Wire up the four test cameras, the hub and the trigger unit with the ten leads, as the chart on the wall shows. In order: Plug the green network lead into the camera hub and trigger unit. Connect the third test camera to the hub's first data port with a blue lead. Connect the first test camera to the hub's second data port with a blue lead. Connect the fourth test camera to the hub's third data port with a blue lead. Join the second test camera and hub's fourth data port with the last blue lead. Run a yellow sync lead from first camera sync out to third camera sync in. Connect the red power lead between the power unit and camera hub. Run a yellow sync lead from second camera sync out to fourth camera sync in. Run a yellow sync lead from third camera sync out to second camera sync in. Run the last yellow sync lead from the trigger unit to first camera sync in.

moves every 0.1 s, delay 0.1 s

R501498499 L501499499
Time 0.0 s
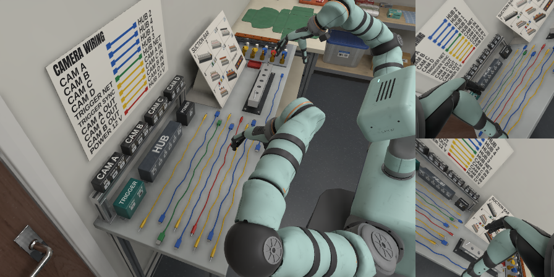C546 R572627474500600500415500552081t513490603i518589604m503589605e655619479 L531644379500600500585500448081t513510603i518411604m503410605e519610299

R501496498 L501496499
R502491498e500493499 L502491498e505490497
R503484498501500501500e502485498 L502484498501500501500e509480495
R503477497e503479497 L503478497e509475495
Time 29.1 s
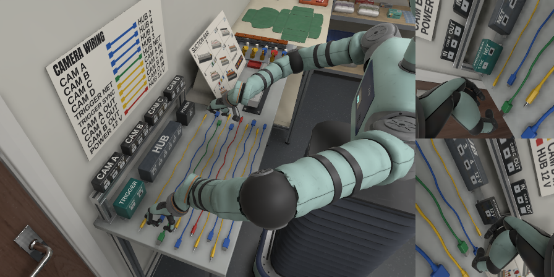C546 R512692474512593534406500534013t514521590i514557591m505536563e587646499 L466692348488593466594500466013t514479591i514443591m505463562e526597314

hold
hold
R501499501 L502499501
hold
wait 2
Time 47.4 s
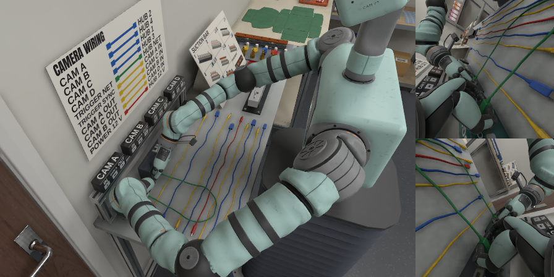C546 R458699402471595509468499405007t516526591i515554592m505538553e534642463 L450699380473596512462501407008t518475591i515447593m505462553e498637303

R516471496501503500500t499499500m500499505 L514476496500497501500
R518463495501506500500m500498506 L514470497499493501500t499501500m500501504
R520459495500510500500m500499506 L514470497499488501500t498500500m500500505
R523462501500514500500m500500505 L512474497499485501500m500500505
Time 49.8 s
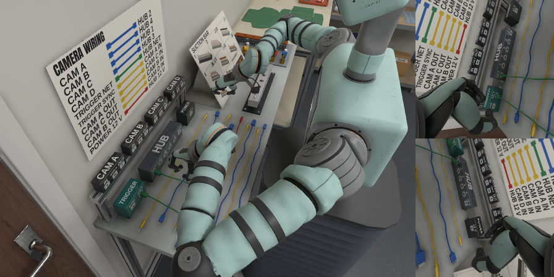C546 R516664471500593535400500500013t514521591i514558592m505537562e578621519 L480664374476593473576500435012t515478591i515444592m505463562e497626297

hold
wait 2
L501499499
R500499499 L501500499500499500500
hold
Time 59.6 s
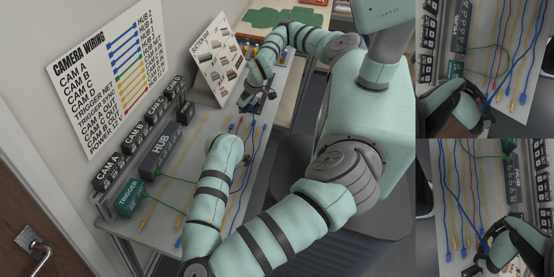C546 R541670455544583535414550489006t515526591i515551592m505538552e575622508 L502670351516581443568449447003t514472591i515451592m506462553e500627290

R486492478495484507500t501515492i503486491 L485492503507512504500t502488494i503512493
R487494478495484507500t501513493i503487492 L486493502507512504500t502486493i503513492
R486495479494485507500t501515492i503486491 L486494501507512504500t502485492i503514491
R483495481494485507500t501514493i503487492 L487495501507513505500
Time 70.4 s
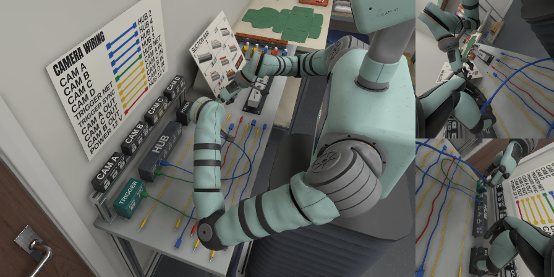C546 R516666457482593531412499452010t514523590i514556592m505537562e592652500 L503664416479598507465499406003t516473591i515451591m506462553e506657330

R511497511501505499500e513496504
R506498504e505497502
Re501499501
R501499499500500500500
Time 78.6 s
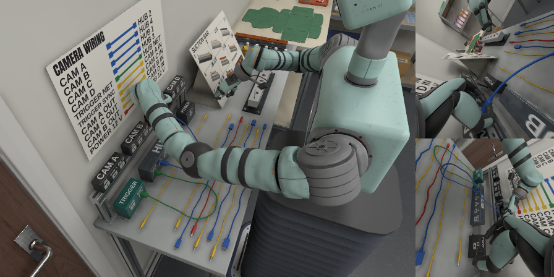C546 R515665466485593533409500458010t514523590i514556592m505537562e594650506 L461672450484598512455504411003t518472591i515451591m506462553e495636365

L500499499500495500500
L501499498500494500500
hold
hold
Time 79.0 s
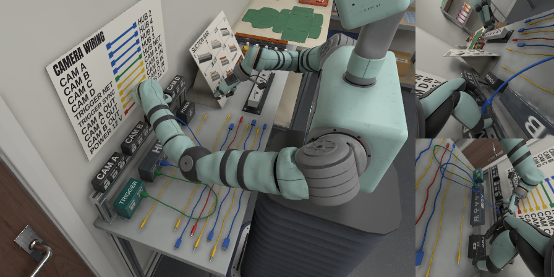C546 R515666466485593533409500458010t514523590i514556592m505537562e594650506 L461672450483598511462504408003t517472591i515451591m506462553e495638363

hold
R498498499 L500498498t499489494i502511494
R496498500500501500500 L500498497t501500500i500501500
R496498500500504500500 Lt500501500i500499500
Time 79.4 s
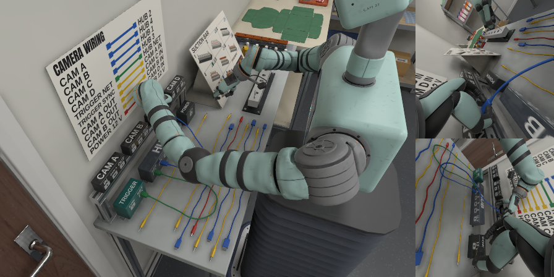C546 R514665466485593533409500458010t514523590i514556592m505537562e594650506 L461672450483598511462503408003t517472591i515451592m506462553e495638363

R496497500500509500500t500499500i500501499 Lt500502500i500498500
R497497499500514500500 L505497496t500503500i500498500
R499497499501517500500t500498500i500502500 L511495494t500501500i500501500
R502496498501517500500 L516488492499499501500t500503500i500498499
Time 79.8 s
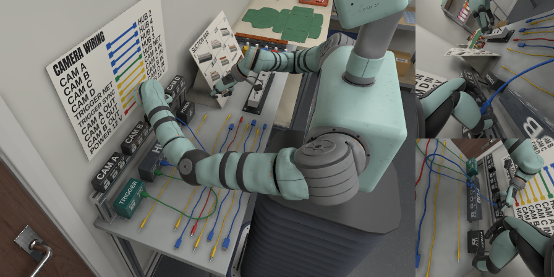C546 R513665467491593534404500474012t514522590i514557591m505537562e590651505 L462671449483598511462503407007t517475591i515448592m506462553e494639362

R505496497500517500500 L520481489499497502500t500502500
R507496496500515500500 L520479481499492503500t499501500m500501503
R508496496501511501500 L518483472498487503500i499498500m500501506
R505497497501506500500 L513490465499485503500t498500499m500502506
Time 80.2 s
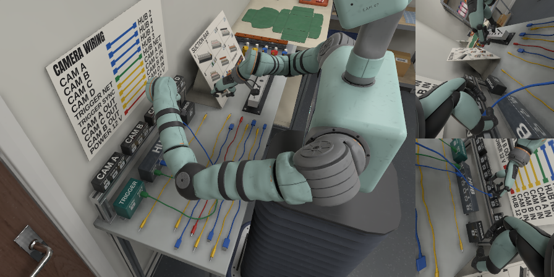C546 R515664466499593536400500497013t514521590i514558592m505537562e583653502 L470664442478597507471500404009t517476591i515447591m506463554e493642353

R502498498 L508497462499484502500m500500505
L505500462499483501500m500500504
L505500462499482501500t499500500i500499500
L505500462499482501500
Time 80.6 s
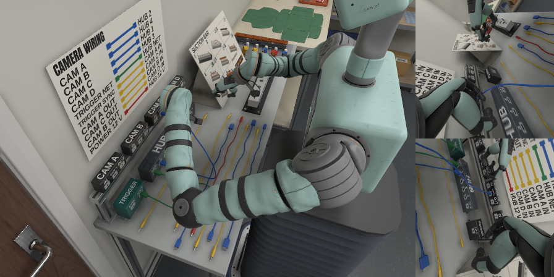C546 R516664466500593536400500500013t514521590i514558592m505537562e582653502 L473663426473596500496499400009t515476590i515446591m506464561e492646338

L505500462499482502500e506508472
L506499462499482502500
L506499462499482502500t500501500m500500501
L505500462499482502500
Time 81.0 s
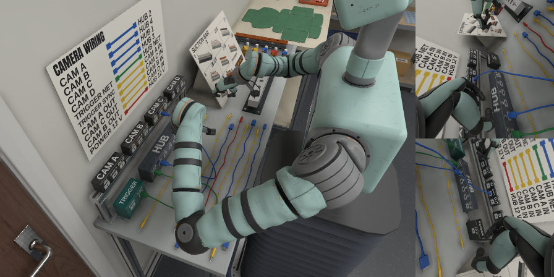C546 R516664466500593536400500500013t514521590i514558592m505537562e582653502 L475663409472596492523499403009t514476590i515445591m506464562e495649324

L505500462499482501500
L505500463499482501500
L505500463499482502500i500499500e510502478
L505499463499482502500e511502478
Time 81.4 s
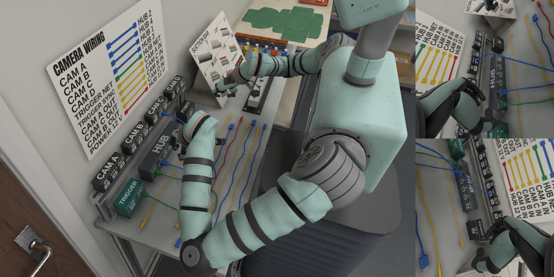C546 R516664466500593536400500500013t514521590i514558592m505537562e582653502 L477664393472595484548499412010t514477590i515445591m506464563e498650312

L504499462498482502500e510500478
L503500463498483502500
L502500467499484502500
L503500474499487501500
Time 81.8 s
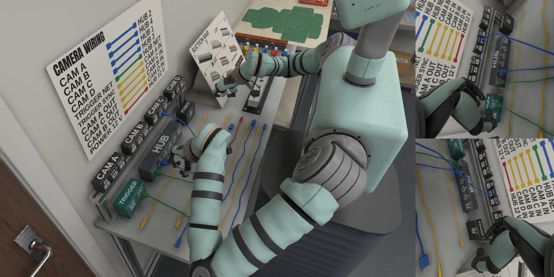C546 R516664466500593536400500500013t514521590i514558592m505537562e582653502 L479664376475594477569500427011t514477590i515444591m506464563e503650302

L504499483499492501500
L503499491499496501500
hold
hold
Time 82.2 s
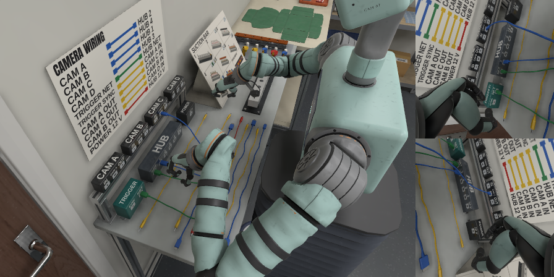C546 R516664466500593536400500500013t514521590i514558592m505537562e582653502 L480664370476593473576501435011t514477590i515444591m506464563e505650297

hold
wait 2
L501498501
hold
L501499500
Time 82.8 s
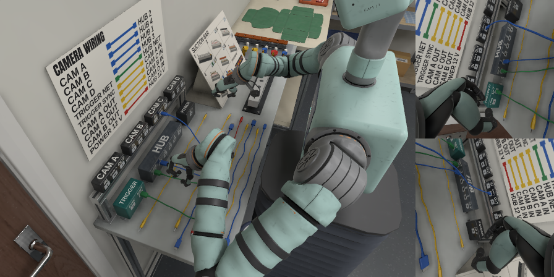C546 R516664466500593536400500500013t514521590i514558592m505537562e582653502 L479664370476593473576501435011t514477590i515444591m506464563e505650298

hold
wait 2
B494503500
B485506500
B483507500
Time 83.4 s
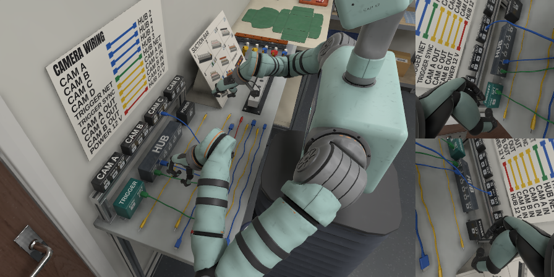C546 R516664466500593536400500500013t514521590i514558592m505537562e583653501 L480665370476593473576500435011t514477590i515444591m506464563e506650297

B490504500
hold
hold
R494503506499500500500
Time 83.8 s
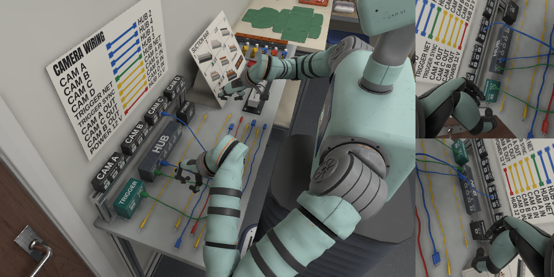C546 R522663460500593537400499500013t514521590i514558592m505537562e587653497 L486664364476593474576502435011t514477590i515444591m506464563e510650293

R498500502
hold
hold
hold
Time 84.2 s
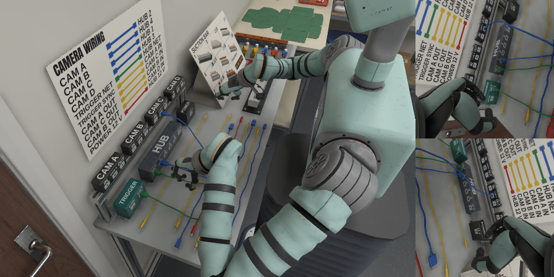C546 R519664462500593536400500500013t514521590i514558592m505537562e587653498 L483665367476593473576500435011t514477590i515444591m506464563e510650294

hold
hold
R495504504500502500500 L492503499500498500500
R493509506500504500500 L487507494500496500500
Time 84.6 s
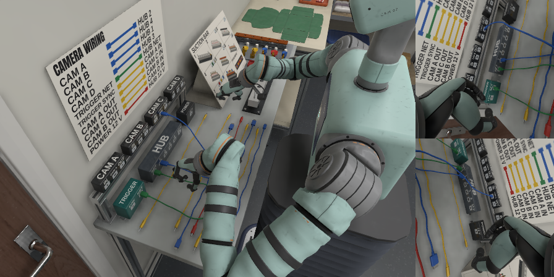C546 R520664462500593536400500500013t514521590i514558592m505537562e587653498 L484665366476593473576501435011t514477590i515444591m506464563e510650294

R502518504500506500500 L491515482500493500500
R513527503500509500500 L498523471500490500500
R515534505500513500500 L502531467500488500500
R512539507500515500500 L502537467500487500500
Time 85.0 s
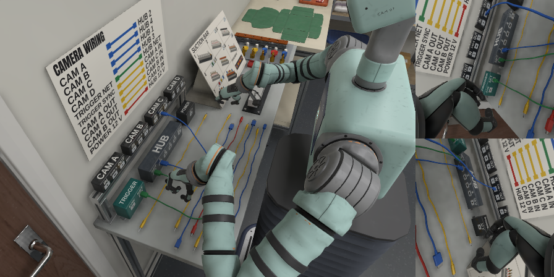C546 R520673464504593536401500510013t514521590i514558592m505537562e591657496 L480672359480593471583500444011t514477590i515444591m506464563e515651287

R508538508500513500500 L499538472500487500500
R505532508500511500500 L497534479499489500500
R504522506500508500500 L497525487499492500500
R503512503500505500500 L499514493500495501500
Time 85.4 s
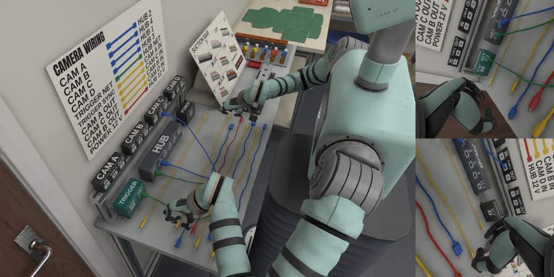C546 R524689467511593534405500530013t514521590i514558592m505537562e598662492 L479688346486593467592500460011t514477590i515444591m506464563e526653280

R502504502 L501505497
R502500500 L502500499500500500500
hold
hold
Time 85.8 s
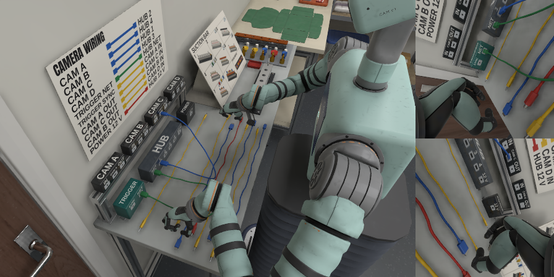C546 R525693468513593534406501534013t514521590i514558592m505537562e600663491 L479693344487593466593500464011t514477590i515444591m506464563e528654279

hold
hold
R501499501
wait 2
R500498500
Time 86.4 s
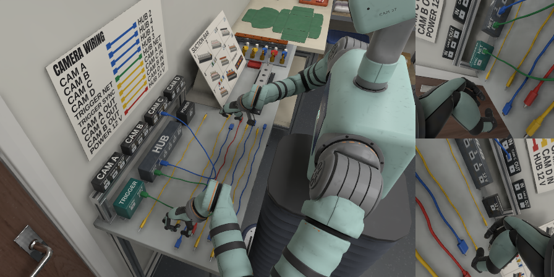C546 R525693468513593534406500534013t514521590i514558592m505537562e600663491 L479693344487593466593500464011t514477590i515444591m506464563e528654279

hold
hold
R501504500e500497503 L500504500
R501511500500501501500e501498503 L501511499500499500500
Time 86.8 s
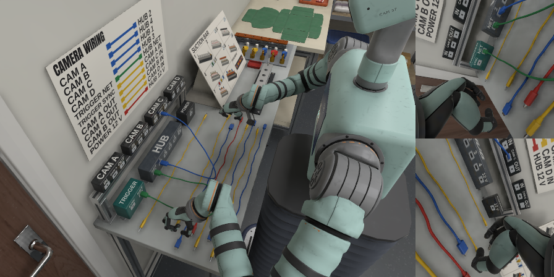C546 R525693468513593533406501534013t514521590i514558592m505537562e600663491 L479693344487593466593500464011t514477590i515444591m506464563e528654279

R501519500e502500500 L501518499500498500500
R501525500500501500500e503501499 L501524499
R501523500e502501499 L501524499501499500500
R501519500e501501499 L502519499
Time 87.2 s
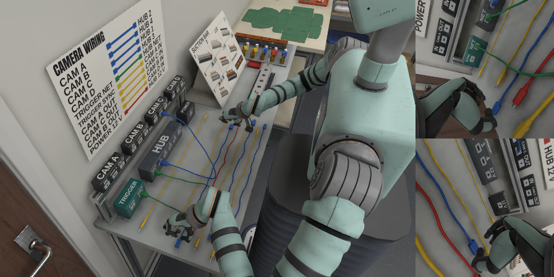C546 R525702469513593533407500536013t514521590i514558592m505537562e600663491 L479702344488593466594500466011t514477590i515444591m506464563e529656280

R502513500e501501500 L501513499
R501507500 L501508500
R501503500
hold
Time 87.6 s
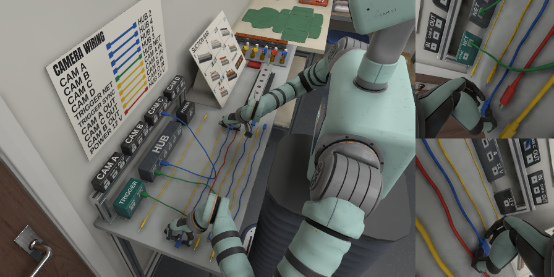C546 R525708469513593534407500536013t514521590i514557591m505537562e601663491 L479708344488594467594500466010t514477590i515444591m506464563e530658280

Ri500501501
Rt500502501i500498501 Lt500498501i500502501
Rt500505501i500496501 Lt500495501i500504501
hold
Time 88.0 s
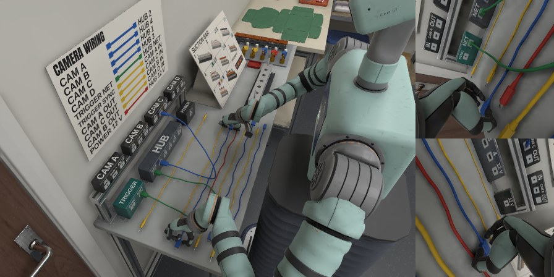C546 R525708469512593533407500536012t514522590i514557591m505537562e601663491 L479708344488594467594500466009t514476590i514444591m506464563e530658280

R501501500i501495500 Lt501497500i501504501
Rt501502500i501495500 Li501504501
Lt501499500i501504501
Rt501500499i500498499 Lt500503500i499500500
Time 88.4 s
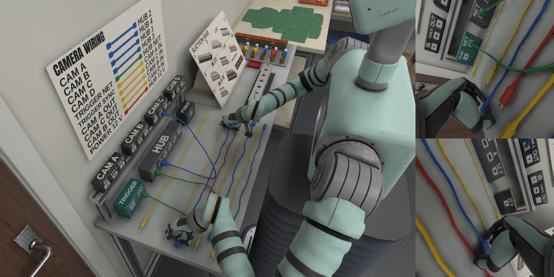C546 R525708468512593533407500536006t514525591i515552591m505537562e601663491 L479708344488594467594500466004t514472591i515449591m506464563e530658280

R501499500t501507497i501492497m500500498 L501499499t501497498i501504498m500500499
R501497500t502513494i502487494m500500497 L501497499t501491495i501509495m500500497
R501492500t502514493i503486493 L501493499t502486493i503512493
R501488499t501511495i502489495m500500497 L501487500t501492496i502508496m500500497
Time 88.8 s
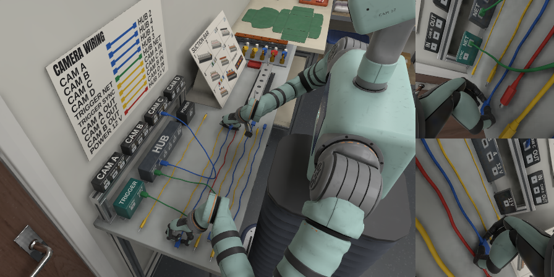C546 R525707469513593533407500536006t514526590i515551591m505537560e601663491 L479707344488594467594500466003t515472590i515450591m506464561e530657280

R502482499t501507497i501494497 L501481500t501495498i500506498m500500497e496495499
R501476500m500500497 L501477500e495494499
R501479500 L501479501m500500497e496496500
R501485499m500500497 L501484500
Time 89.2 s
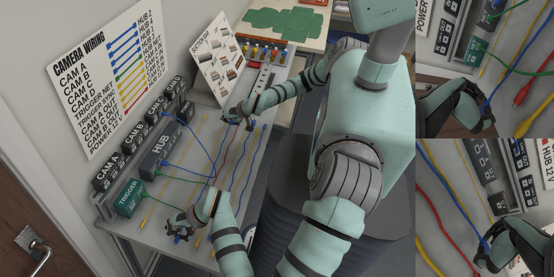C546 R525699468513594533407500535006t515526590i515551592m505537557e601663491 L479699344488594467594500466003t515472590i516451591m506464557e529656280

R500492499 L501491500
L501497500t500494497m500500498
R501498500m500501498
hold
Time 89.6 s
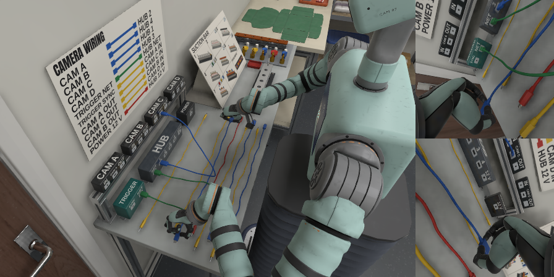C546 R525696468513593533407500536006t515526590i515551592m506537554e600663491 L479696344488594467594500466003t515472590i515451591m506464555e528655280

Lm500499498
hold
Re498497503
Re490485514
Re481472524
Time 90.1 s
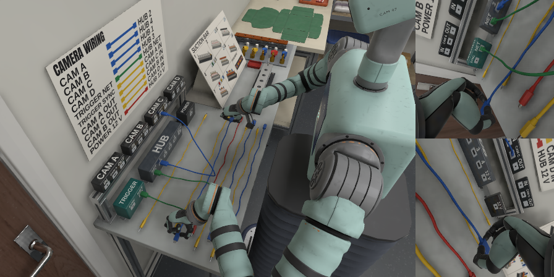C546 R525696468513593533407500536006t515526590i515551592m506538553e600663491 L479696344488594467594500466003t515472590i515451591m506463553e528655280

R500499500i501493497e476466526
Rt501509496i502491495e474464523
Rt501510495i502490494e474462519
Rt501512494i502488493e473462515
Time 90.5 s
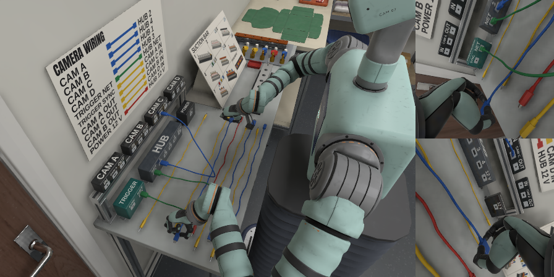C546 R525697468512593534406499535006t515526590i515551591m506538553e590649501 L479697344488594467594500466003t515472590i515451591m506463553e528655280

Rt501513493i502487493e473463511
R504498499499501498500t501515492i503486492e478470507 L503499499499500499500
R509497498498502495500e488483503 L508498497498499496500
R514497495497502491500 L515497496496498491500
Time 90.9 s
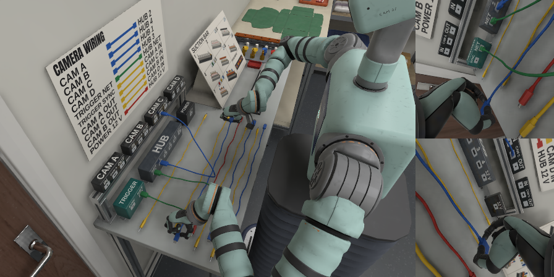C546 R525696468513593534407500536005t515526590i518551592m506538553e580634506 L479696344489593466594499466003t515472590i515451591m506463553e528655280

R520497492495503486500t501511495i501489494 L521496494494497487500
R524496490495504483500t501508496i501491495 L525496493494496485500t501493497i502507496
R526496490495504483500t501510495i502490494 L527497492493496484500t501491496i502509495
R526497490495504483500t502512494i503489493 L527497491492496483500t501490495i502510494e500508509
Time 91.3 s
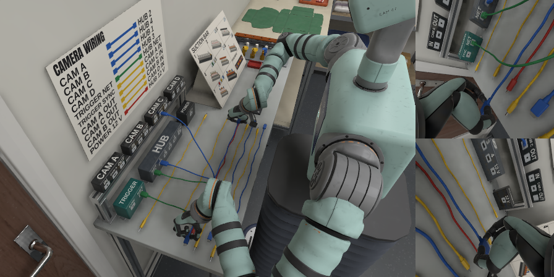C546 R534696465532591527410520539006t514526590i515551592m506538553e578632507 L488696341507591459594480471003t515472590i516451591m506463553e530658282

R525497489495504482500t502513493i503487492 L526497492493496483500t501489494i501511493e488495503
R525496489494504482500t502515493i502486492e489490499 L525496493493496483500t502487494i501512492e473477496
R525496489494504482500e490487500 L526496492492496483500t502487493i500513492e464464493
R522488491495501484500 L522488492493499485500t502485493i501514492e461455495
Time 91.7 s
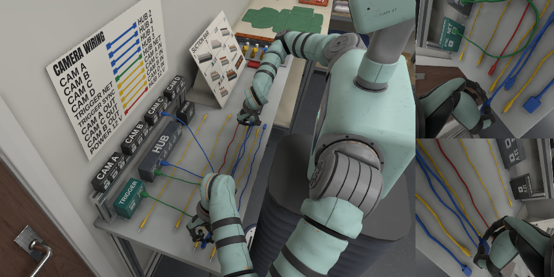C546 R544695460553583519419542542006t514526590i516551591m506538553e574629507 L499695338528583452588458479002t515472590i518451591m506463553e525656282

R514474493497496487500t502515492 L515473495494504488500e459450499
R505465493498491492500 L508464500497508491500e464450502
R496463492497486498500 L500463503500512495500e475458502
R490468490497484502500 L494467506503514499500
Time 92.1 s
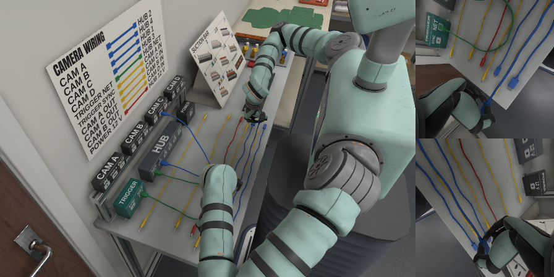C546 R552687457569571516429560537006t515526591i515551591m506538553e570621507 L507687335541571443578440481002t515472591i515451591m506463553e509636281

R487476487497484505500 L490475508505514500500
R487482484495484506500t501514493i503488493 L487482508506513500500
R487486483495484506500t501509496i502492496 L486486508507513501500
R486488484495484506500i500491495 L487488509507513501500
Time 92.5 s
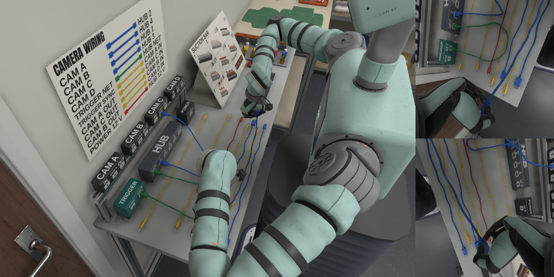C546 R547675452560575528420558516006t515526591i515551591m506538553e565616505 L503675338529574439571441462002t514472591i515451591m506463553e506629281

R486489484495484506500t501506497i496494496e496511496 L489489508507514501500e508516499
R486490485495485507500t501508497i499492496 L490490507508514501500
R485492485494485507500t501510495i500491495 L491491507508514501500
R484493486494484507500t501511494i501490494 L492492506508515502500
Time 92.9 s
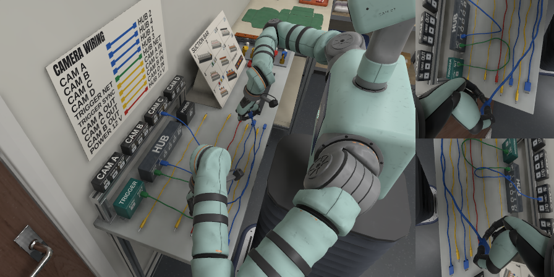C546 R539670444543583535414549488006t515526591i516551592m506538553e562619503 L496670342515582444560448439002t514472591i515452591m506463553e510635280

R483493487495484507500t501513493i502488493 L493493505508516502500
R482494488495485507500t502514493i503487493 L494494504508515502500e516525502
R482495488495485507500t502515492i503486492 L496495503508515502500
R482496489495485507500 L496496502508516501500
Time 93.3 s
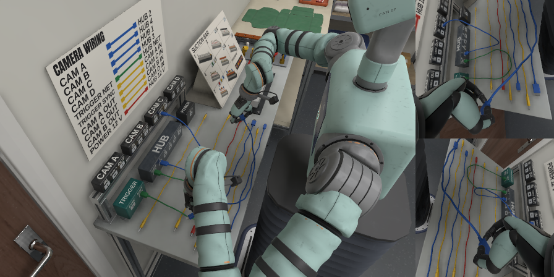C546 R530667438525590536415539464006t515526590i515551592m506538553e562626501 L492667345501589454545458421002t514472591i515452591m506463553e516644280

R482497489495486507500e505522494 L495497502508516501500
R481497490495486507500e505522493 L493497503508515502500
R481497490495485506500e504520493 L490497504508515502500
R482497490495485506500 L487497505508516502500
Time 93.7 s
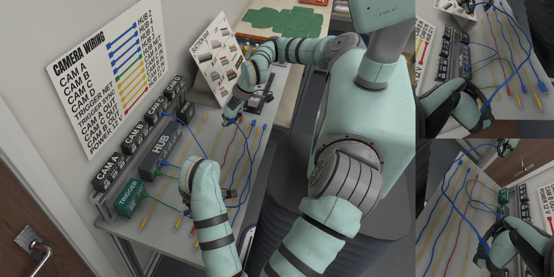C546 R521666433508594533423527443006t515526590i515551592m506538553e564634499 L489666346490594467524470408002t514472591i515452591m506463553e523654282

R481497491495485507500 L487497506508516501500
R481497491495485507500 L487497506508516501500e500513516
R481497490495485506500 L486496506508516502500e498512517
R479497490495485506500 L485496506508515502500e495508516
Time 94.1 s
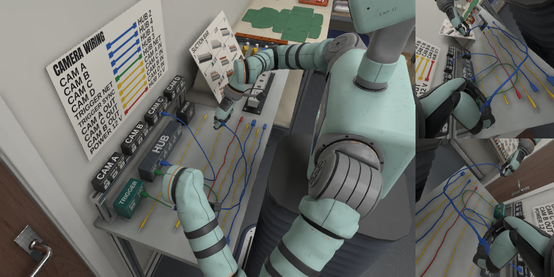C546 R511666429493596526436516425006t515526590i515551592m506538553e564641495 L482666349482597483501483402002t514472591i515452591m506463553e525660288

R476497490495485506500 L484497507507515501500e492504515
R472497490495485506500 L483498509507516501500e488502517
R465497490496486506500 L479498512507515501500e485500520
R459499491497488505500 L476500515505512501500e482499523
